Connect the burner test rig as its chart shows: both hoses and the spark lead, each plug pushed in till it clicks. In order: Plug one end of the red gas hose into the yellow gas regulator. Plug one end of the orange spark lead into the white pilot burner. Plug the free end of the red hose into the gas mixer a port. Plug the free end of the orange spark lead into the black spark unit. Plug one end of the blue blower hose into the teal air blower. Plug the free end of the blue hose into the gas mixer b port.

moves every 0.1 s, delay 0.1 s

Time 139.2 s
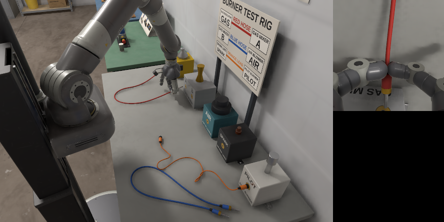C539 R505689525502600499467502594000t500486658i530598674m500509661r470597675e473544469

R506501500500501500500
R505501500
R505500500i500498501m500469476r500498501
R505500501
R505500501
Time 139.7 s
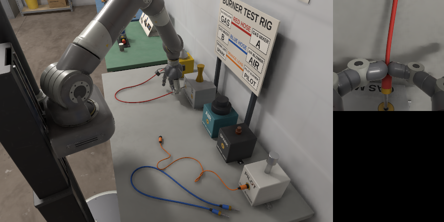C539 R508689526502600499468502595000t500486658i530595676m500509661r470595676e474545468

R505500502
R503498502
R502496501
R501494501
R501493501
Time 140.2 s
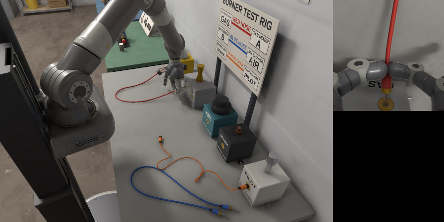C539 R509688526501600499467502595000t500486659i530595676m500508661r470595676e475546468

R501493502
R501493502
R501493502t500520486
R502494502
R504496501
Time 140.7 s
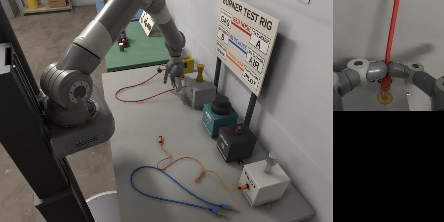C539 R510685527501600499468502595000t500486659i530595676m500508661r470595676e475544468

R505499501
R507500501
R508500501
R508499502
R508498502
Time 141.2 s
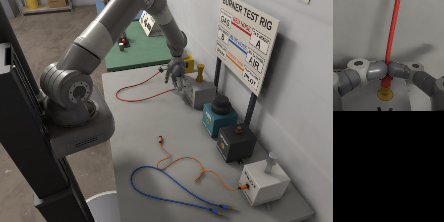C539 R512685528501600498468502595000t500486659i530595676m500508662r470595676e476546468

R509498502
R510499502
R512498502
R513498502e499502502
R512499502
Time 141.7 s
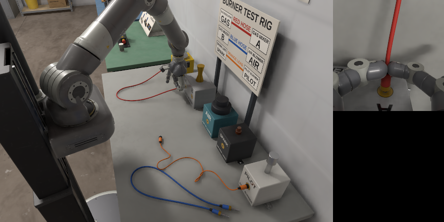C539 R514685528501600498468502595000t500486659i530595676m500508662r470595676e476547468

R512498502
R512498502
R511498501
hold
R509498500
R507498500
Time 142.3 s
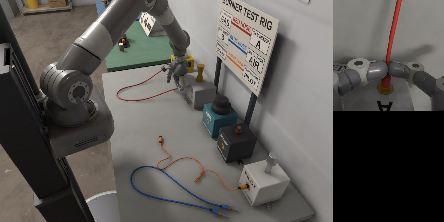C539 R515685529500600498468502595000t500486659i530595676m500508662r470595676e476548468

R505498499
R504498499
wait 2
R504498499i500501499m500470476r500501500
R503498498t500511491i500510495m500481485r500510495
R502497498t500498497i500517491m500501495r500517491
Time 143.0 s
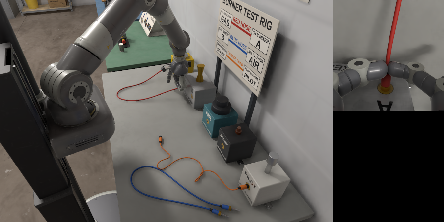C539 R515685529501600499468502595000t500486659i530595676m500508662r470596676e476547468

R501496498t500490500i500522487m500512498r500521487
R498493497t500489501i500517488m500514499r500518488
R493491496t500491500i500511491m500513500r500513490
R486489495m500505501r500508493
R481486491500499500500t500499499i500507494
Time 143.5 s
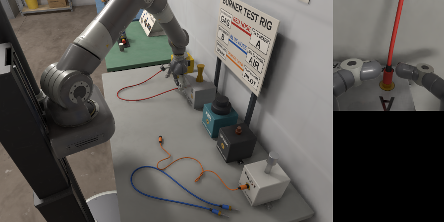C539 R513682527502600499468501595022t500477658i530617663m500522660r470622660e474543467

R480481482500495500500
R480480472499491500500i500507494m500499500r500504496
R486486464499487500500
R493493459500484500500
R496498456500483501500
